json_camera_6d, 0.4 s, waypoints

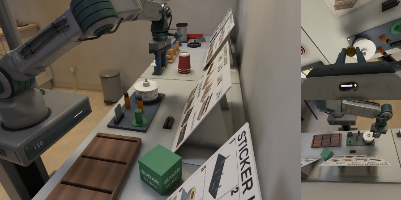R 48 -148 924, 6 87 49, -54 44 -72, 31. Camera 1235, -6 -87 -48
{"arm": {"position": [0.048, -0.148, 0.924], "rotation": [0.839, 0.224, -0.496, -0.542, 0.439, -0.717], "gripper": 0.031}}

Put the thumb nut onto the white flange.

{"arm": {"position": [-0.013, -0.130, 0.911], "rotation": [0.998, -0.029, -0.058, -0.036, 0.494, -0.869], "gripper": 0.021}}
